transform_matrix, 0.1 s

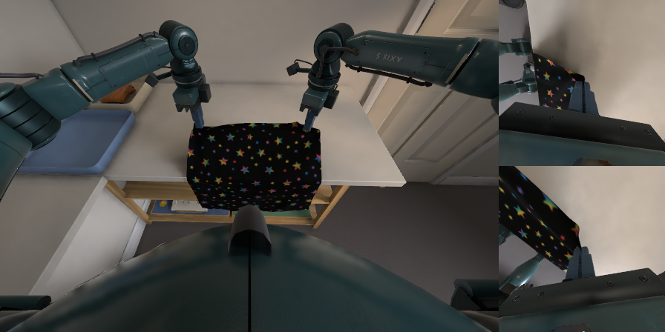R 537 -171 895, 0 0 -100, 86 -51 0, 2. L 546 146 897, -1 0 -100, 99 -13 -1, 2. Base. Head 0 52. Camera 105 0 1248, 62 0 -78, 0 -100 0
right matrix: 0.515 0.857 -0.005 0.537 0.857 -0.515 0.001 -0.171 -0.001 -0.004 -1.000 0.895; gripper: 0.002
left matrix: 0.127 0.992 -0.009 0.546 0.992 -0.127 0.000 0.146 -0.001 -0.009 -1.000 0.897; gripper: 0.002
base: 0.000 0.000 0.000
head: 0.001 0.900

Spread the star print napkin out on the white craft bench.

right matrix: 0.544 0.839 -0.001 0.556 0.839 -0.544 0.001 -0.173 0.000 -0.001 -1.000 0.891; gripper: 0.004
left matrix: 0.118 0.993 0.000 0.564 0.993 -0.118 0.000 0.146 0.000 0.000 -1.000 0.892; gripper: 0.004
head: 0.003 0.898
